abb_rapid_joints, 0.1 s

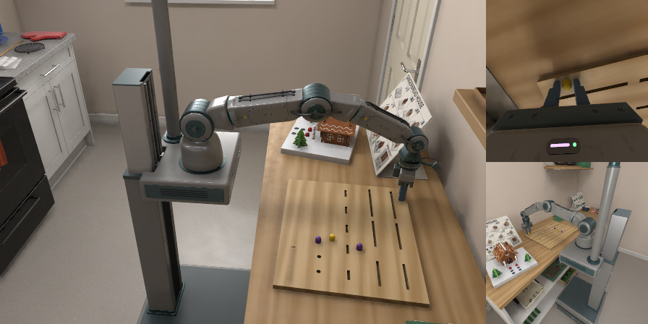R joints 2 72 10 46 -10 62 19, 760 20 32, 0 0 -100, -23 -97 0, 25. Torso joints 602. Base. Camera 359 -1272 984, -10 83 -55, 99 11 -1
MoveAbsJ [2.1,72.0,9.8,46.4,-10.5,62.1,19.2], vmax, fine, tool0;
g_MoveTo 25.5;
Set_torso [602.3];
Set_base [0.0,0.0,0.0];

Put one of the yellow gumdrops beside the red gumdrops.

MoveAbsJ [2.1,71.9,9.8,46.4,-10.5,62.1,19.2], vmax, fine, tool0;
g_MoveTo 24.0;
Set_base [0.0,0.1,0.0];
